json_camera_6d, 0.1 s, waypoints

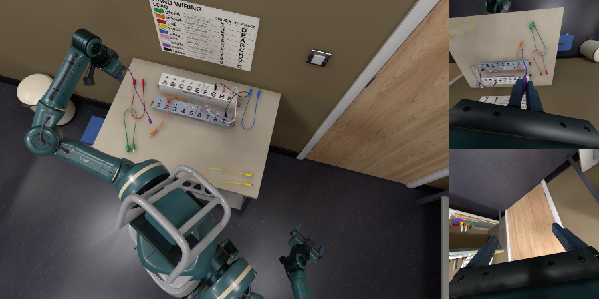R 350 360 1207, 50 -19 85, -68 -69 24, 110. L -371 -254 1023, 6 21 98, -85 -50 16, 10. Base. Camera 1344, 3 -35 -93
{"right": {"position": [0.350, 0.360, 1.207], "rotation": [-0.539, 0.695, 0.476, -0.679, -0.693, 0.242], "gripper": 0.110}, "left": {"position": [-0.371, -0.254, 1.023], "rotation": [-0.525, 0.838, -0.147, -0.849, -0.504, 0.158], "gripper": 0.010}, "base": [0.000, 0.000, 0.000]}

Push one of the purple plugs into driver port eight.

{"right": {"position": [0.350, 0.360, 1.207], "rotation": [-0.541, 0.698, 0.470, -0.679, -0.692, 0.246], "gripper": 0.110}, "left": {"position": [-0.310, -0.214, 1.009], "rotation": [-0.542, 0.820, -0.182, -0.839, -0.517, 0.171], "gripper": 0.001}, "base": [0.000, 0.000, 0.000]}
